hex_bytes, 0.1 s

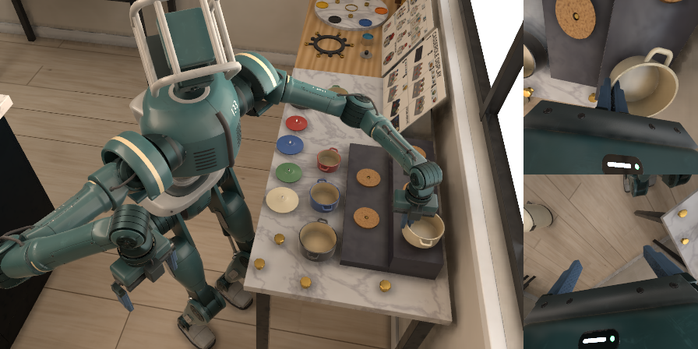R -223 866 459, 0 100 0, 63 0 78, 110. L 418 1073 759, 0 100 0, 99 0 -16, 3. Base. Camera 1216, 1 75 66, 100 -1 0

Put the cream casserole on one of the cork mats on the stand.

8008008008008008000007FF7FD81B800800800FFB800800800
